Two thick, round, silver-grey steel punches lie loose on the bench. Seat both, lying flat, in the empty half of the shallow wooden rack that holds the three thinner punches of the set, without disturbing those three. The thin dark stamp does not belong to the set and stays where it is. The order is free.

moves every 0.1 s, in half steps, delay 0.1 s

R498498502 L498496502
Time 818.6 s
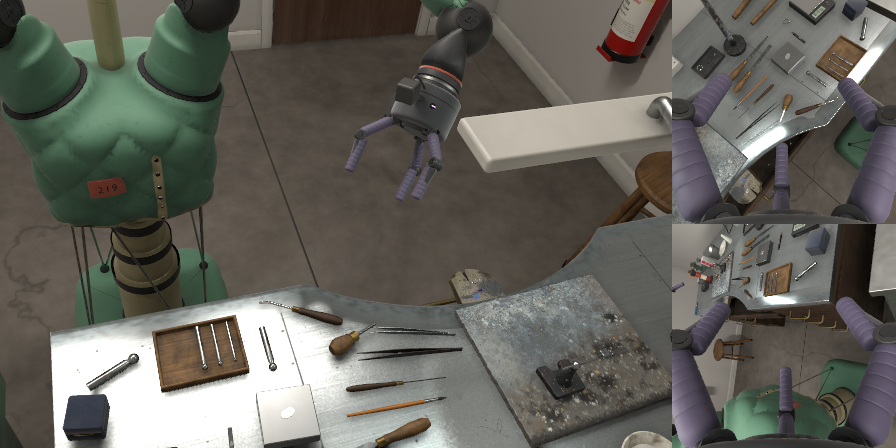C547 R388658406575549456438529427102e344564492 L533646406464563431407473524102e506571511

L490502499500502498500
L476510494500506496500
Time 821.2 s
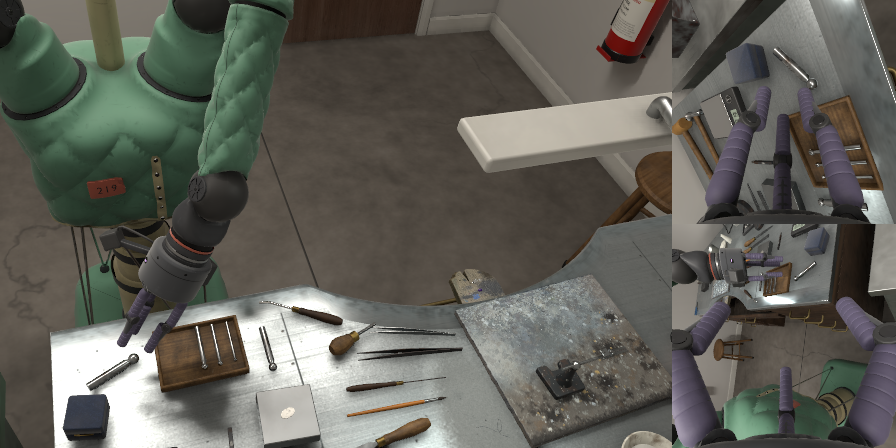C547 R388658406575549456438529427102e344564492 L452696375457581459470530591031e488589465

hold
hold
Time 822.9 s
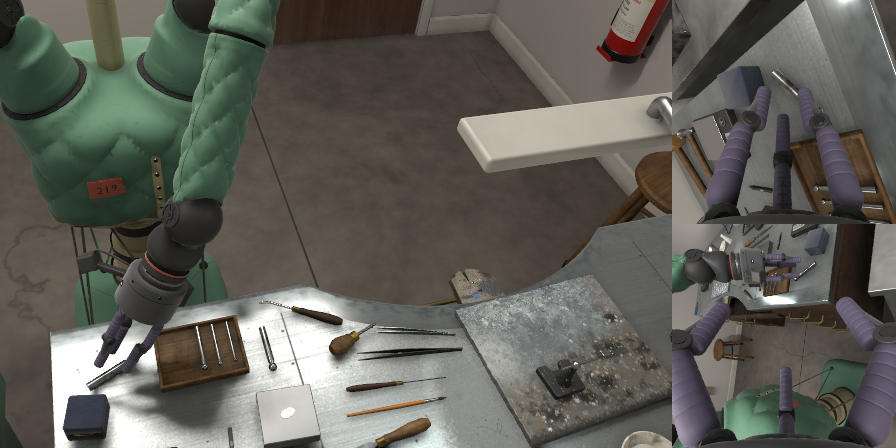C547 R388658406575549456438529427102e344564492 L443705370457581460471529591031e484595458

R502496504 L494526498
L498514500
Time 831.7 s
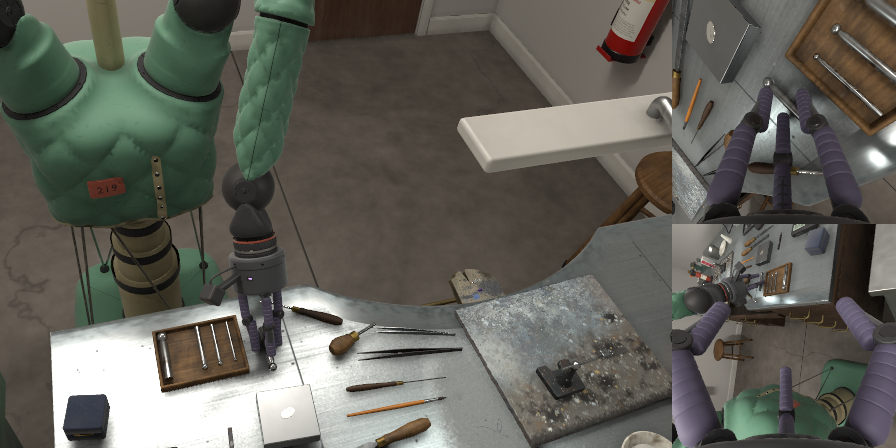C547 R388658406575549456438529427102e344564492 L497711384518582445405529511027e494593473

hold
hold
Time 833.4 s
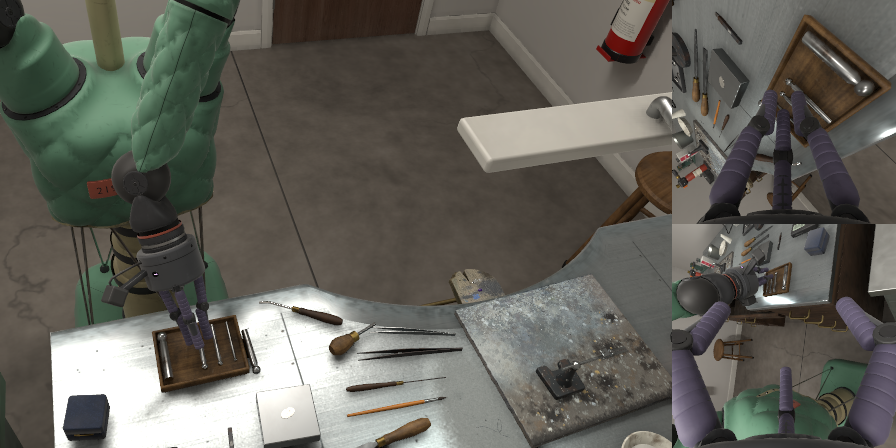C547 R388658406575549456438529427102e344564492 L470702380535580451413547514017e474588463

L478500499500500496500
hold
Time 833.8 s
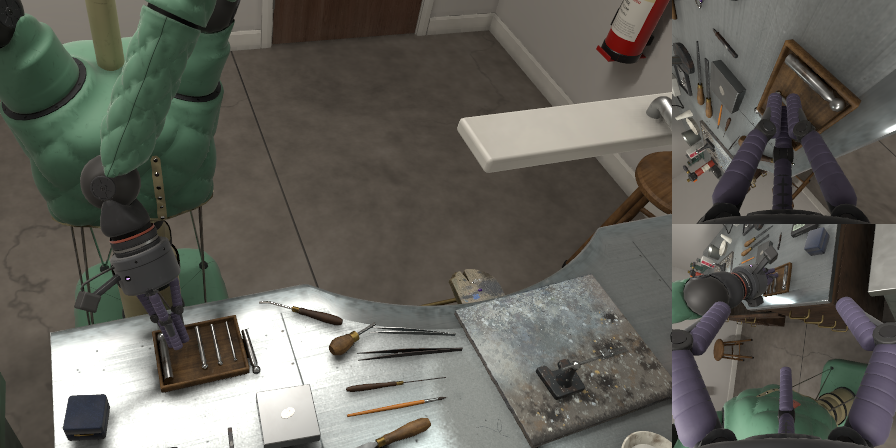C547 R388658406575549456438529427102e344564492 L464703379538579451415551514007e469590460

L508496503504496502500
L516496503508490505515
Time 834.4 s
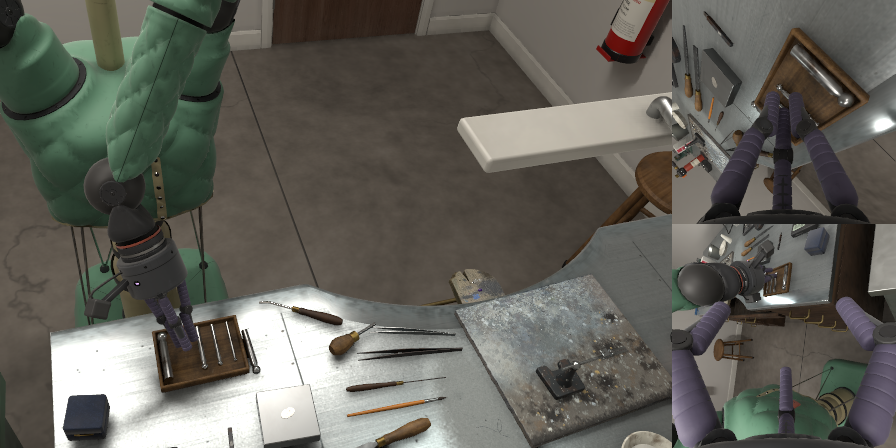C547 R388658406575549456438529427102e344564492 L468703379538584461412546510019e471589459

L538496506520470525530
L536496506518470527531
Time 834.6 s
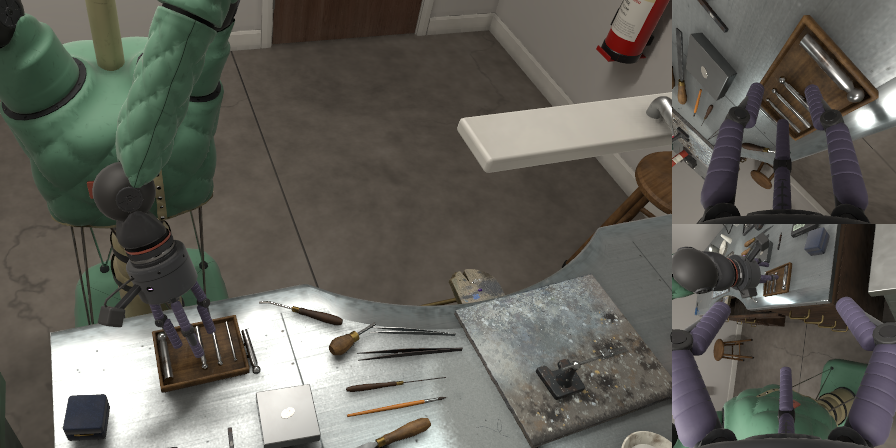C547 R388658406575549456438529427102e344564492 L471702379535589470408539505056e473589458

L536496506518472531500
L534496506514476531500
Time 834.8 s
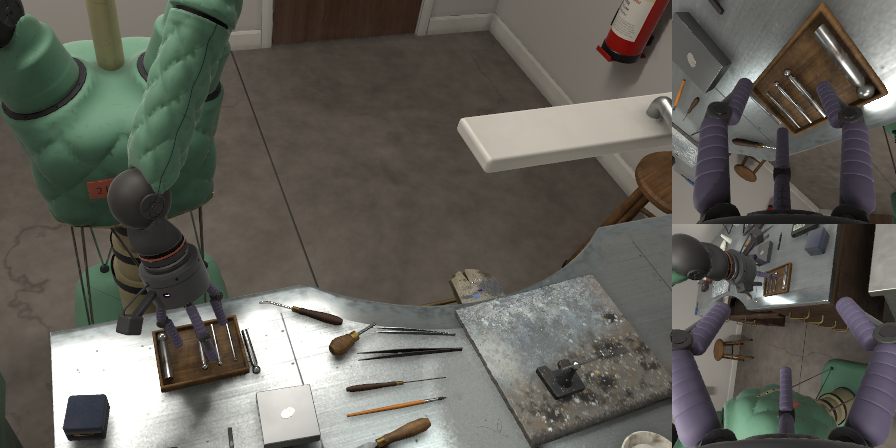C547 R388658406575549456438529427102e344564492 L474702380530593479405531498074e476589457

L524494504509484521500
L510496503503492510500
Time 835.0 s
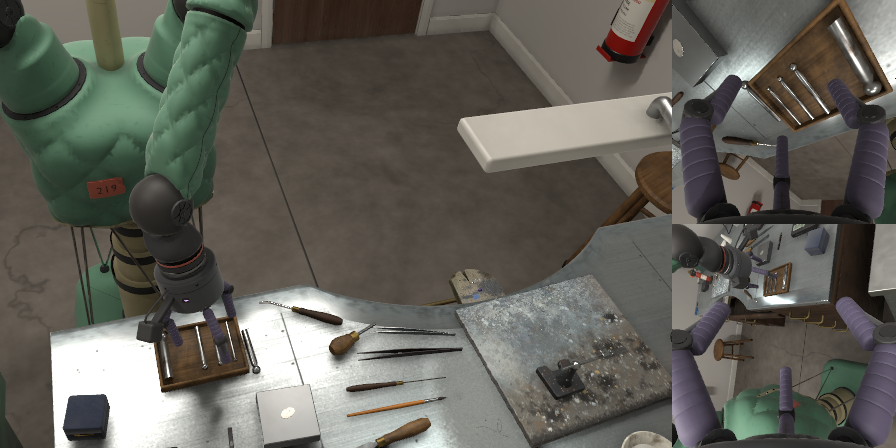C547 R388658406575549456438529427102e344564492 L477702380522596486403521491087e480590457

Le507494488
hold
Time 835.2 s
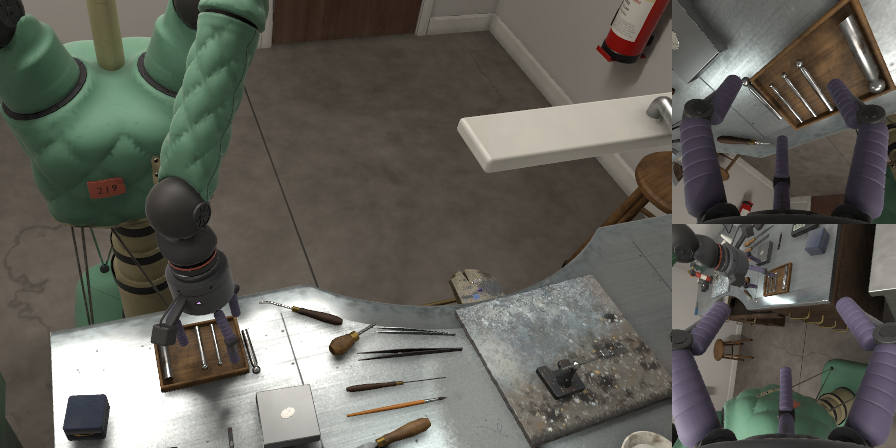C547 R388658406575549456438529427102e344564492 L479702380519598488402517489087e482590457

hold
L504498504502498504515
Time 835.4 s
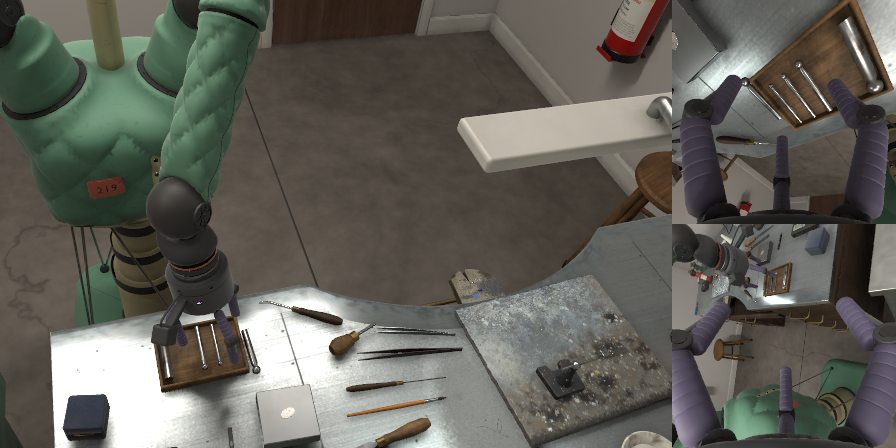C547 R388658406575549456438529427102e344564492 L478702380518598488402517488087e482589455

L516496505505490514500
L526494504506480526500
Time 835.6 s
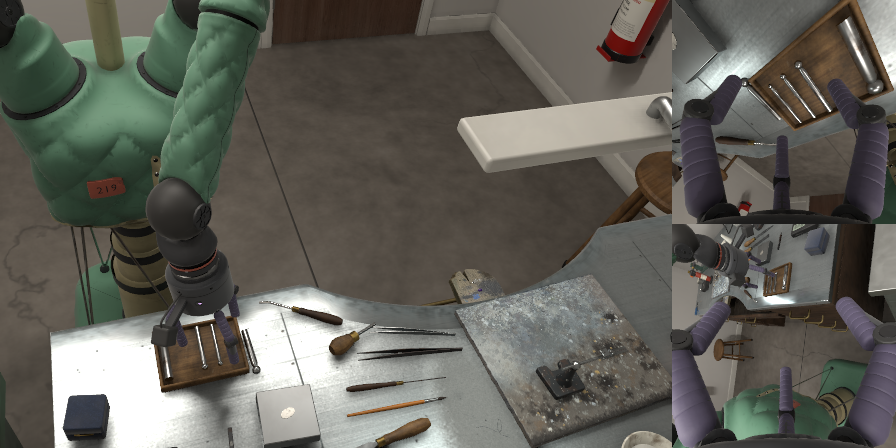C547 R388658406575549456438529427102e344564492 L478702380518598488402516488087e482589455

L532494504508476535500
L532494504506476536500
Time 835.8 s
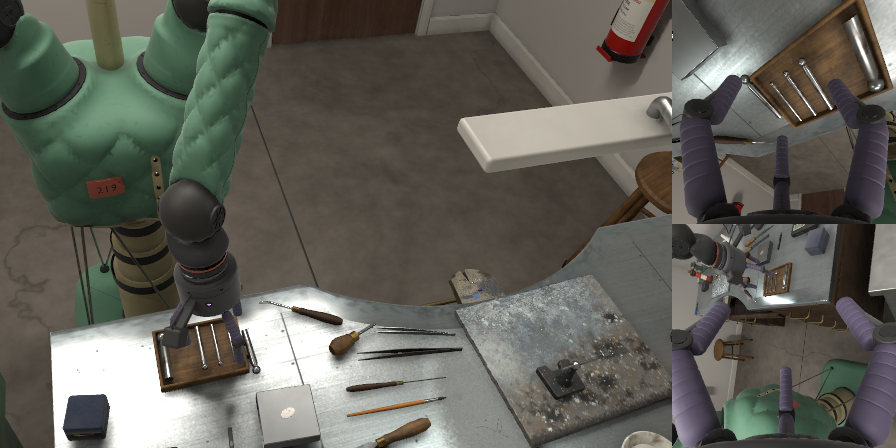C547 R388658406575549456438529427102e344564492 L480702380511599491402510483089e485590456

L528494504504480534500
L524496504502482528500
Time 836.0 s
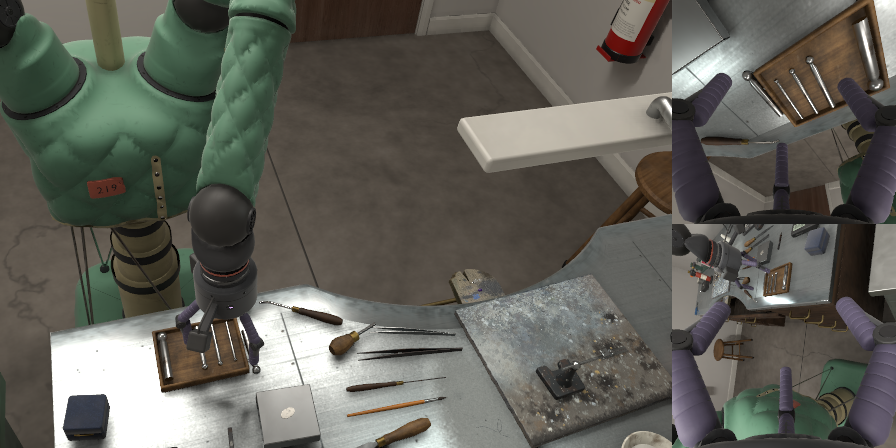C547 R388658406575549456438529427102e344564492 L483702381500600494403499475102e489591456

L516496503501486520500
L510500505
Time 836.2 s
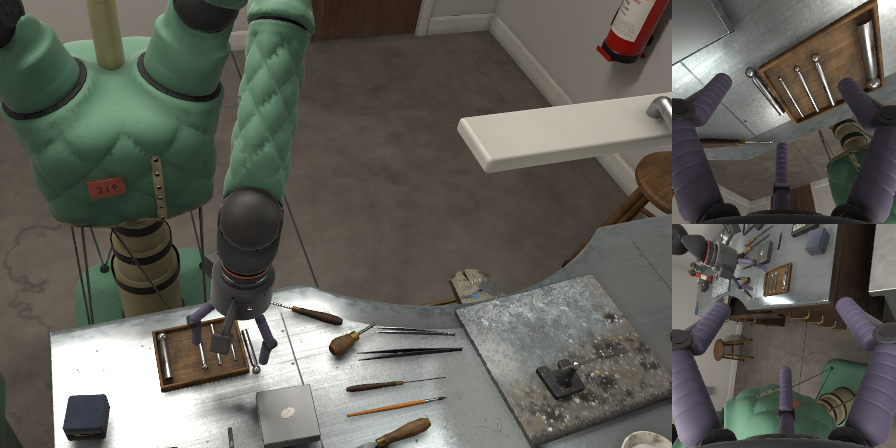C547 R388658406575549456438529427102e344564492 L486702381491599495405490470102e493592457

L506498504500496504500
hold
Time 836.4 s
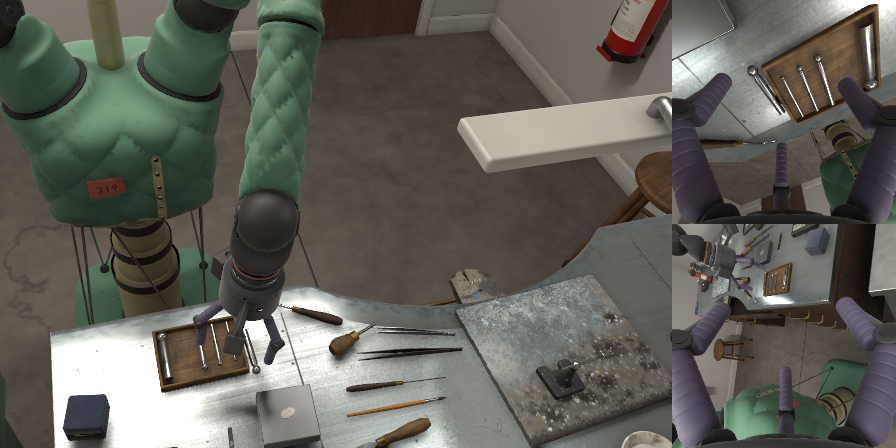C547 R388658406575549456438529427102e344564492 L487702381487599494407486466102e495593457

hold
hold
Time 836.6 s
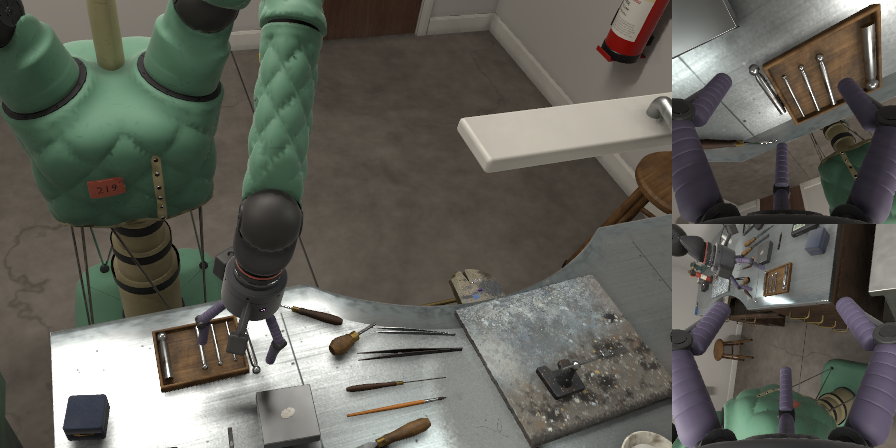C547 R388658406575549456438529427102e344564492 L487702381487599494407485466102e495592458

hold
L496512502
L492526499
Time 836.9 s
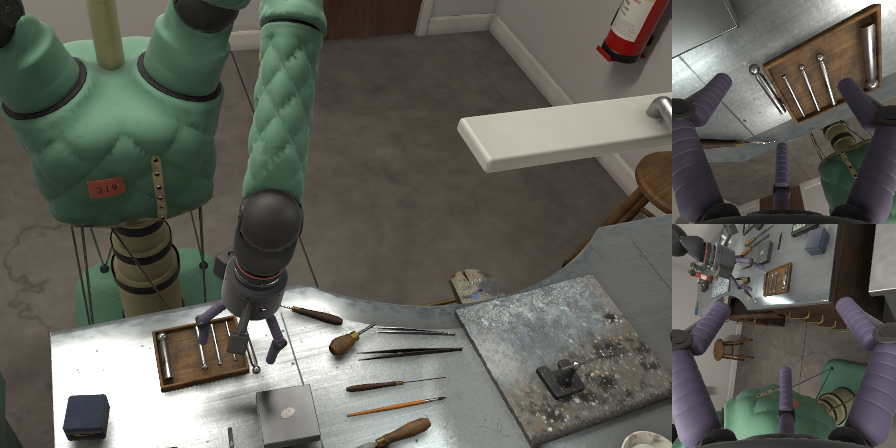C547 R388658406575549456438529427102e344564492 L487702381487599494407485466102e495592458

L490540499502502502500
L492544497
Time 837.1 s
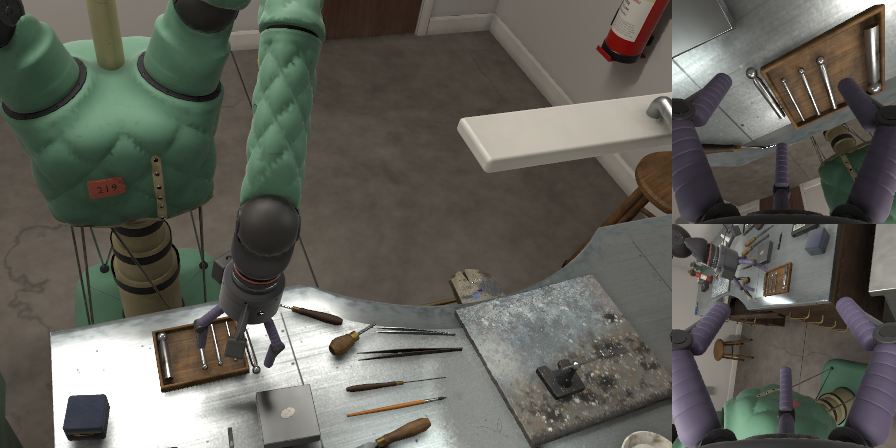C547 R388658406575549456438529427102e344564492 L486705381487599494407485466102e495594457

L494538500
L496526502
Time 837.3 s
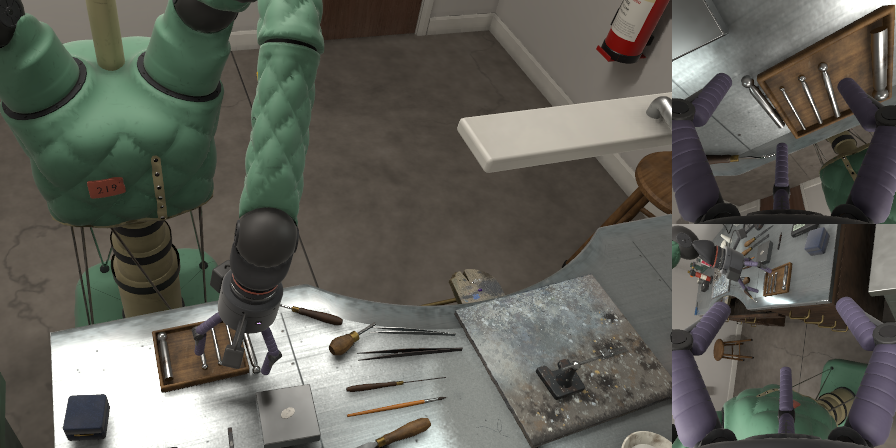C547 R388658406575549456438529427102e344564492 L485709380486599496407485467102e495596455

L498512502
hold
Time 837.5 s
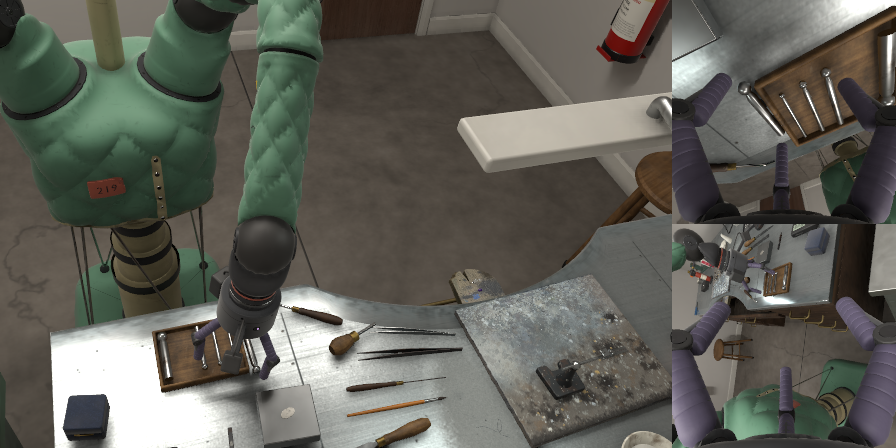C547 R388658406575549456438529427102e344564492 L485712380486599495407485467102e495598453

hold
L502496502500500500478
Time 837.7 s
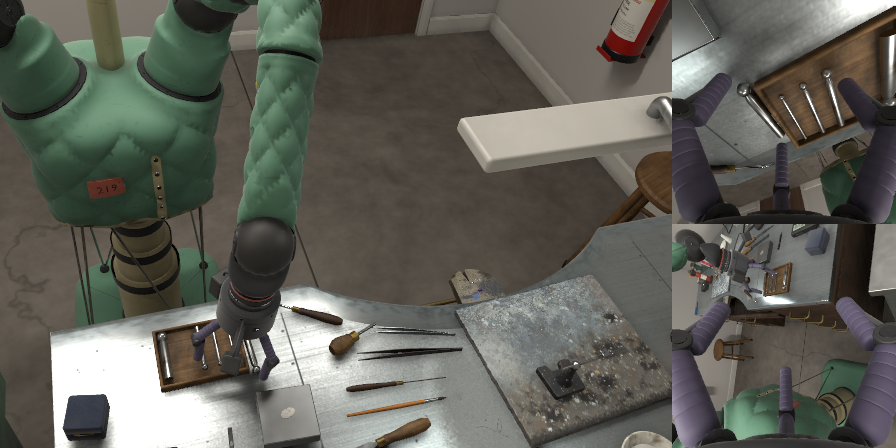C547 R388658406575549456438529427102e344564492 L485712380486599495407485467102e495599453

hold
hold
hold
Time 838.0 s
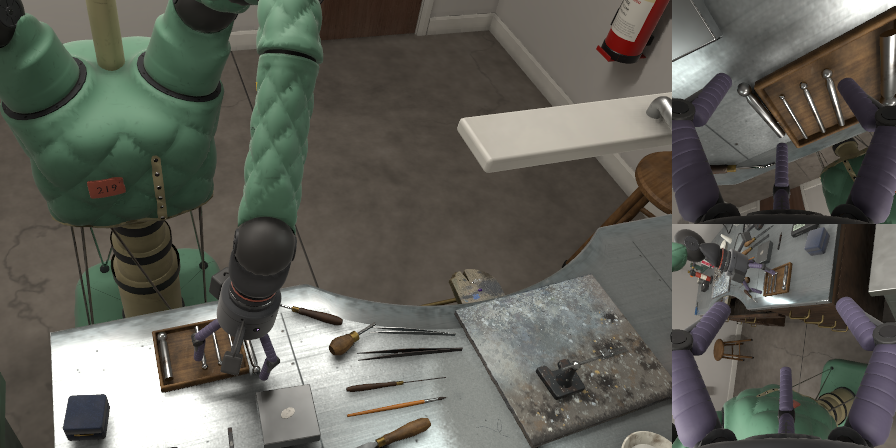C547 R388658406575549456438529427102e344564492 L485712380486599495407485467101e495599453

hold
hold
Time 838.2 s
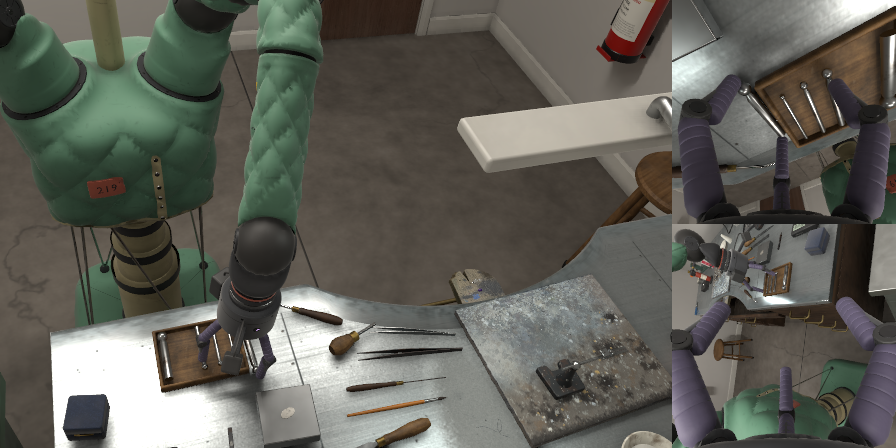C547 R388658406575549456438529427102e344564492 L485712380486599495407485467088e495599453

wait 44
L500496502
L500484502
L496470502
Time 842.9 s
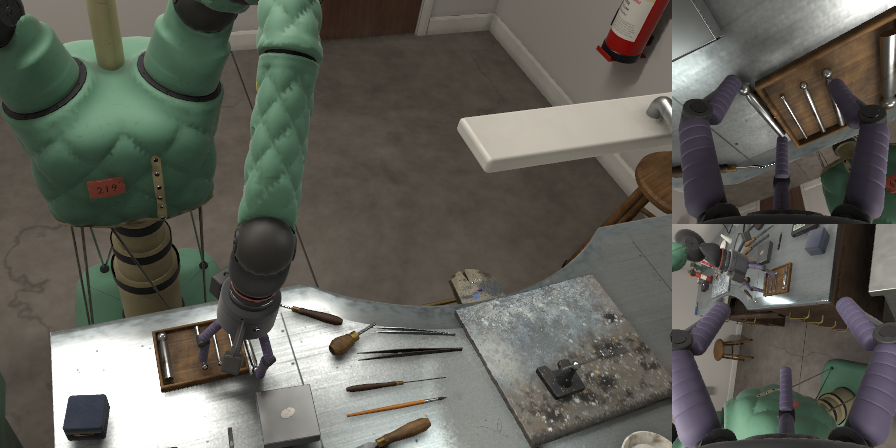C547 R388658406575549456438529427102e344564492 L485712380486599495407485467088e495599453

L482456501e494472504
L464452500
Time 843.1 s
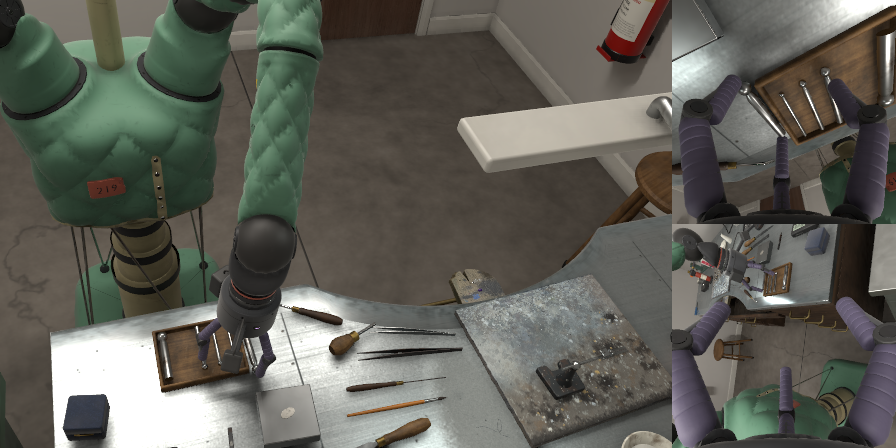C547 R388658406575549456438529427102e344564492 L485710380486599495407485467088e495597454

L434466496500502500500
L410480492500504500500
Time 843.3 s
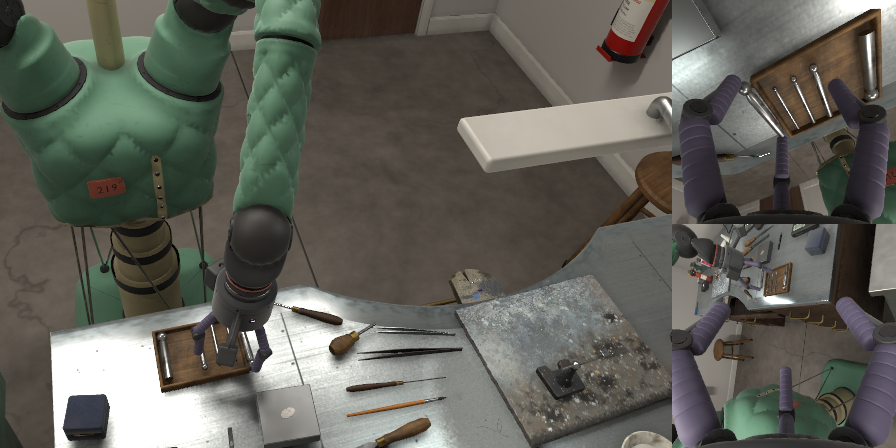C547 R388658406575549456438529427102e344564492 L483706380486599495407485467088e494594454

L404494492500506500500
L414500492
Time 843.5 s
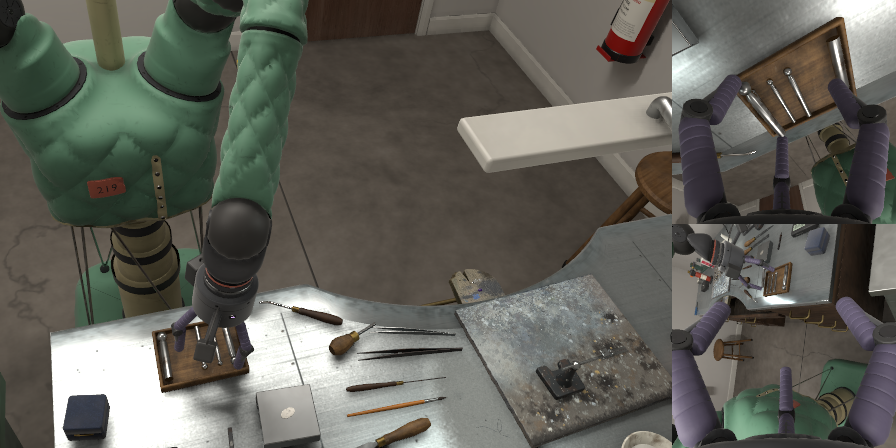C547 R388658406575549456438529427102e344564492 L475704379486599496407485467088e490593453

L436504494
L458506495
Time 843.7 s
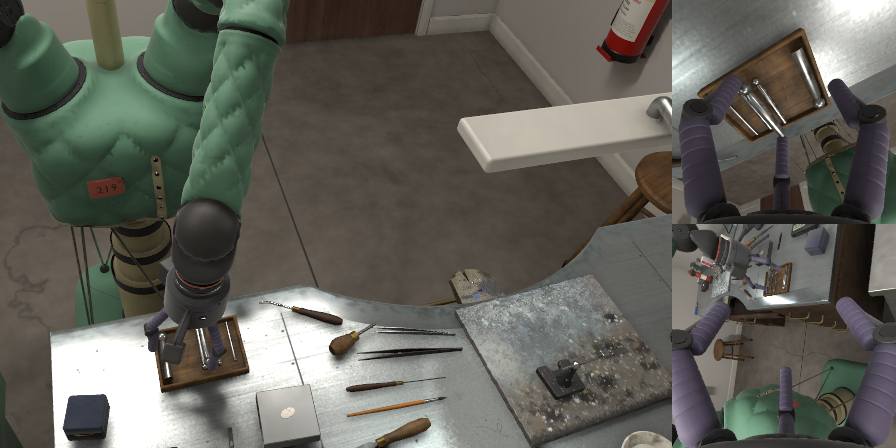C547 R388658406575549456438529427102e344564492 L466704378486599496406486469088e485593452

L478504499
hold
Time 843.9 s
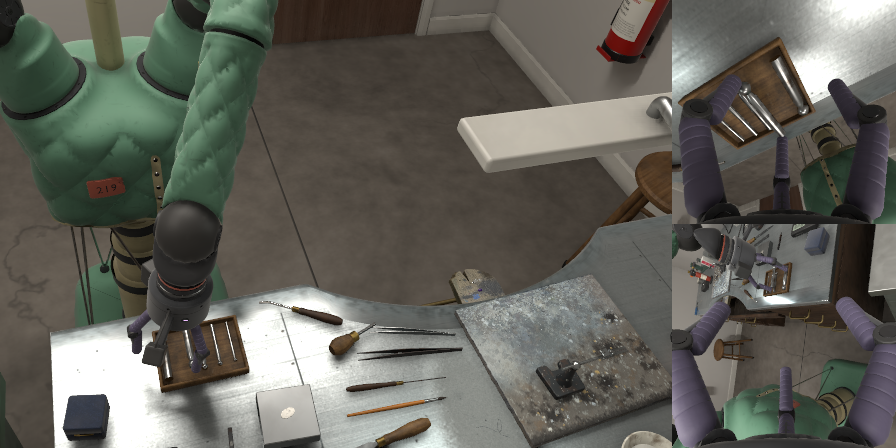C547 R388658406575549456438529427102e344564492 L462705378486599496406485469088e483593450

hold
hold
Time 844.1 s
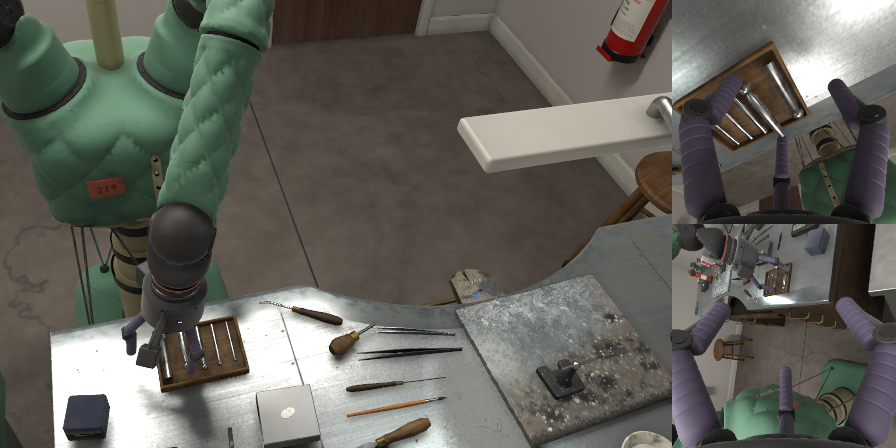C547 R388658406575549456438529427102e344564492 L461705377486599496406485469088e482593450

hold
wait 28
L502506502
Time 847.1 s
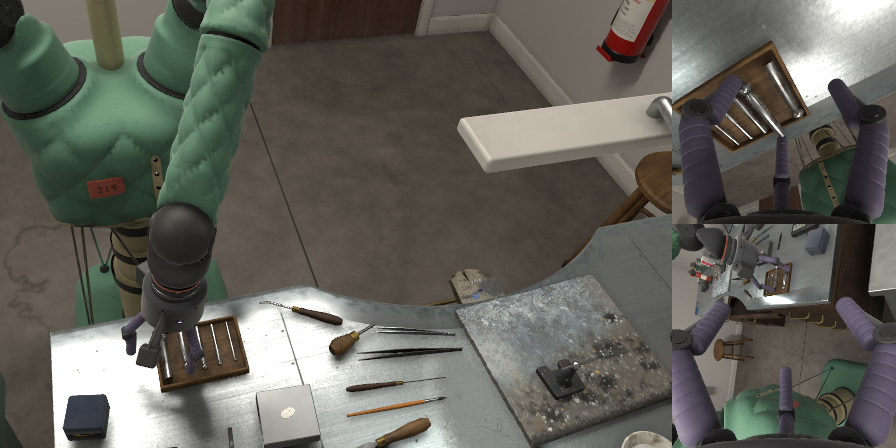C547 R388658406575549456438529427102e344564492 L461706377486599496406485469088e482593450

L504516502
L506520504500502500500
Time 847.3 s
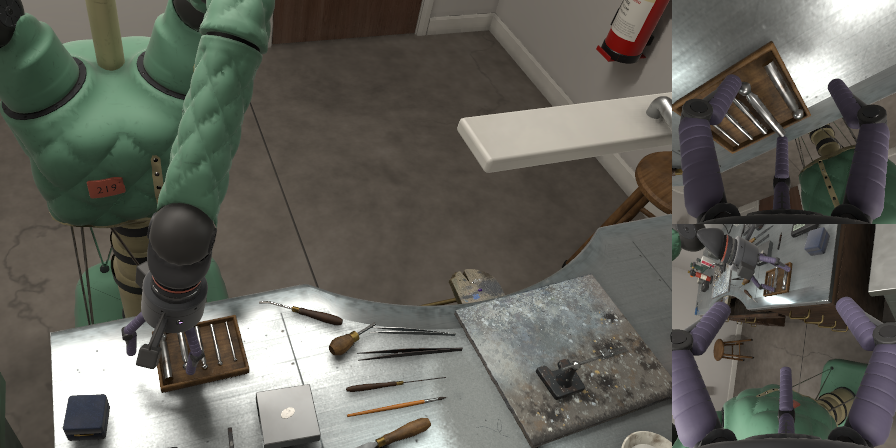C547 R388658406575549456438529427102e344564492 L461706377486599496406485469088e482594450

L504516502498502500514
L502508502498500500510
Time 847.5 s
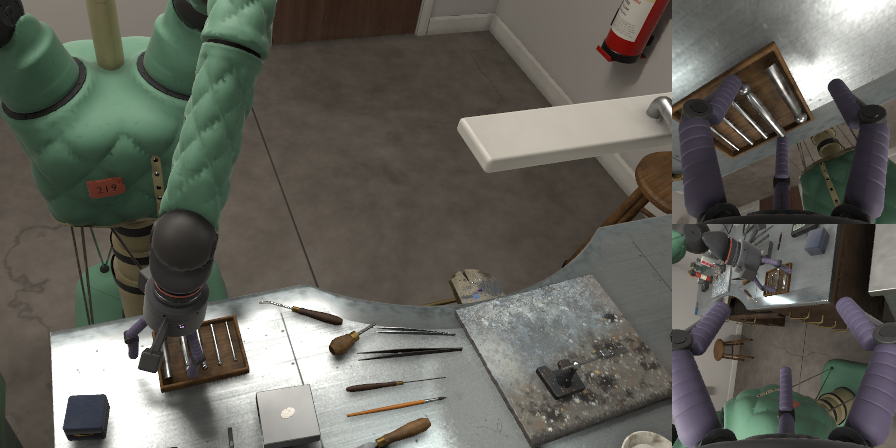C547 R388658406575549456438529427102e344564492 L461709377486599496406485470088e483595449

hold
hold
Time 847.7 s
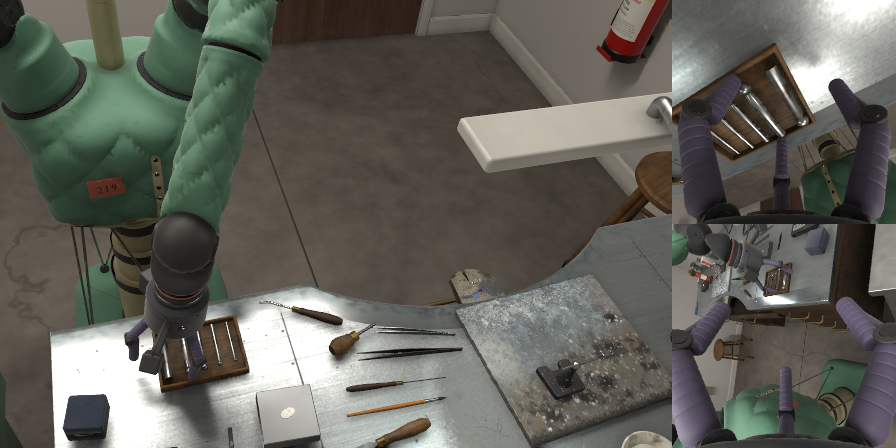C547 R388658406575549456438529427102e344564492 L461710377486599495406485470098e483595449

hold
hold
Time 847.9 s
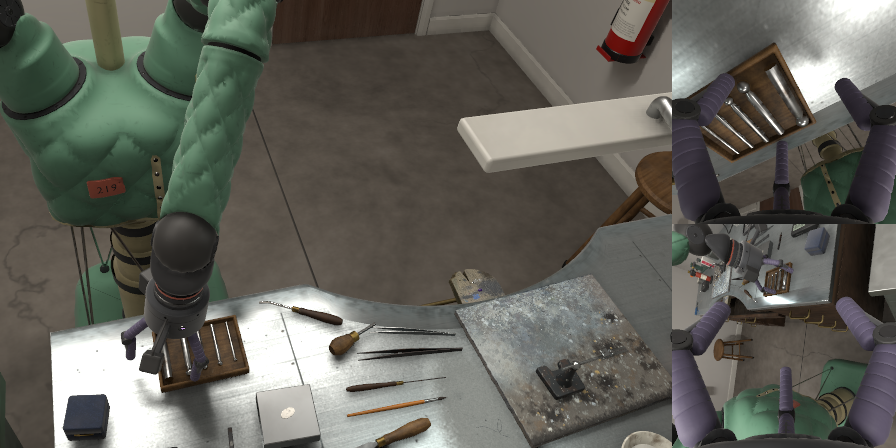C547 R388658406575549456438529427102e344564492 L461710377486599495406485470098e483595449

hold
hold
L502480502
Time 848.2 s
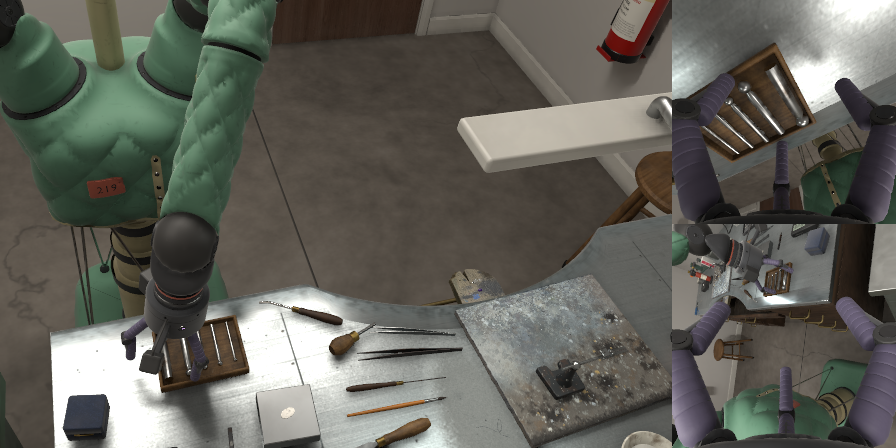C547 R388658406575549456438529427102e344564492 L461710377486599495406485470098e483595449

L502464502498502498500
L502452502493508490500
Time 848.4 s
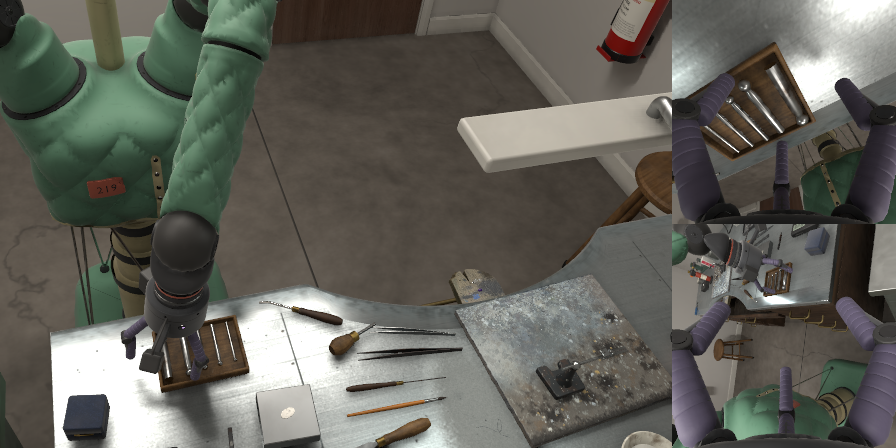C547 R388658406575549456438529427102e344564492 L461707377486599495406485470098e483594450

L500454506487514479500
L499454512484518471500
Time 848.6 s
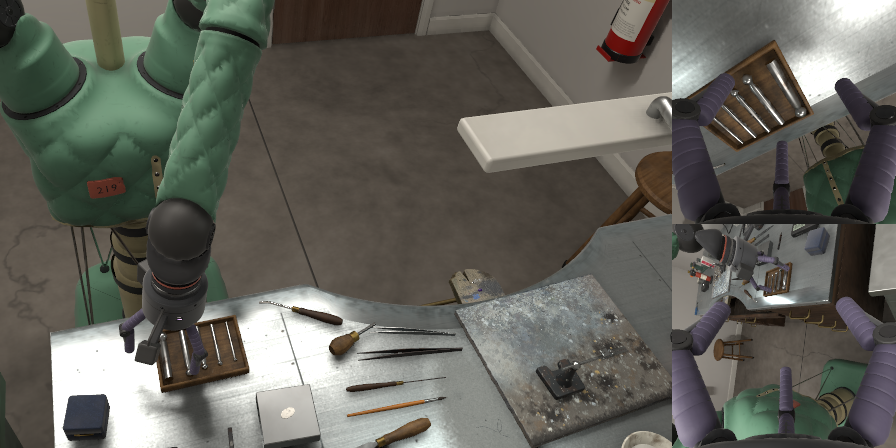C547 R388658406575549456438529427102e344564492 L461704378489599493405488473098e482592451

L497454518482522469500
L496454524478524469500
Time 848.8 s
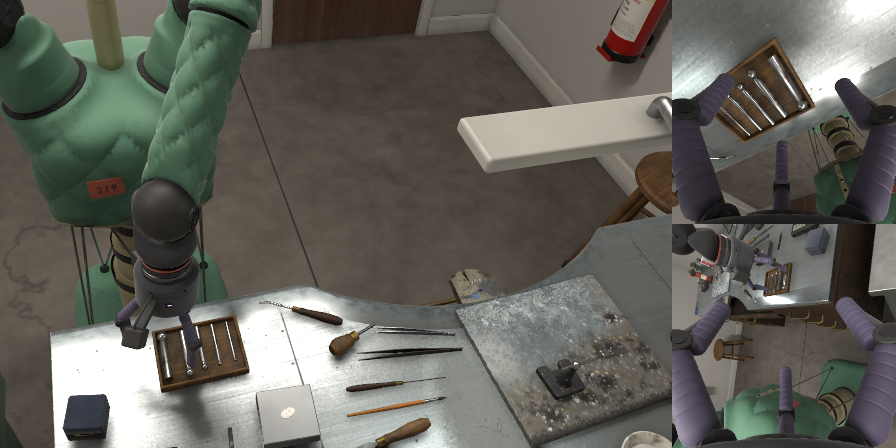C547 R388658406575549456438529427102e344564492 L461699379501599487402498481098e479586455

L494454530478526471500
L492454534476526472500
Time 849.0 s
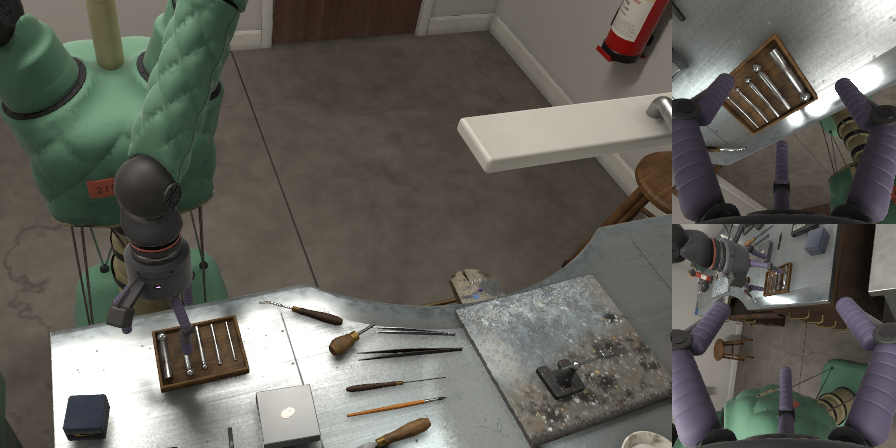C547 R388658406575549456438529427102e344564492 L461696380507598481401504487098e478584457

L492456536476526474500
L492456538473526478500
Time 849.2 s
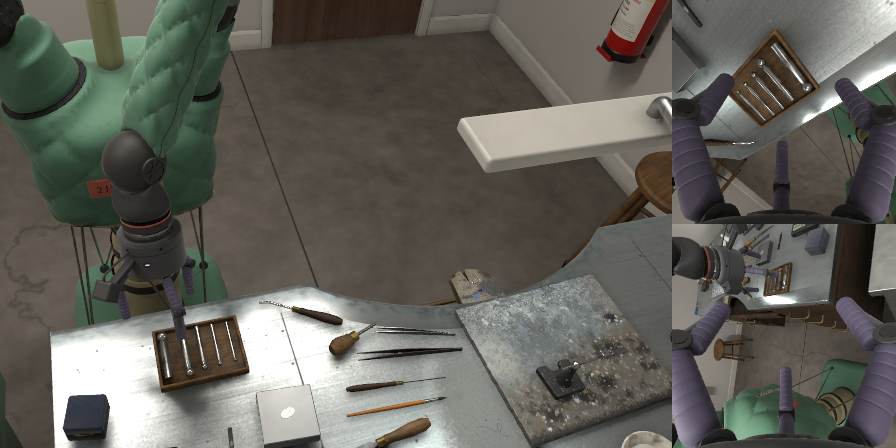C547 R388658406575549456439529427102e344564492 L460691384515594470401514496098e476577464

L492456538471528480500
L490458535473526484500
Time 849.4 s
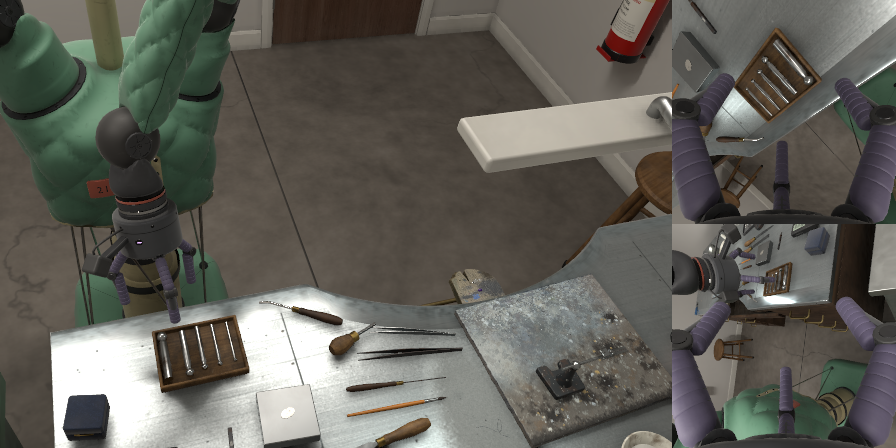C547 R388658406575549456439529427102e344564492 L459688387517591463402519501098e476575467

L490462531475524486500
L492470524481518491500
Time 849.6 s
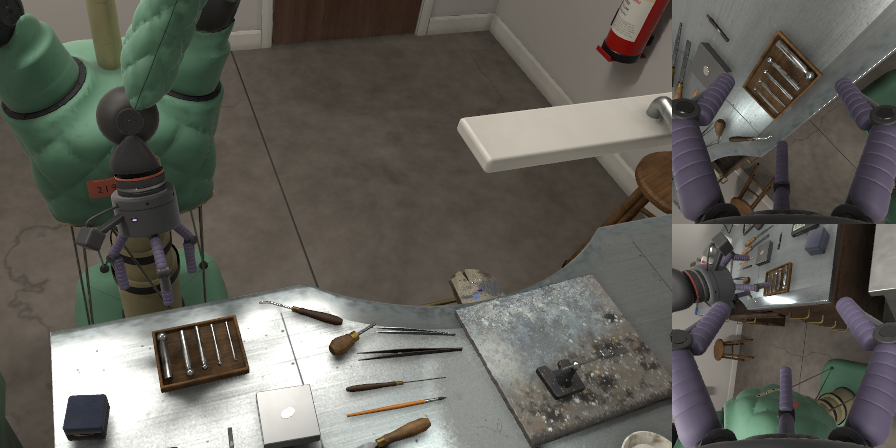C547 R388658406575549456439529427102e344564492 L458685390518587454403524508098e476571472

L495478518486512495500
L497486510492506497500
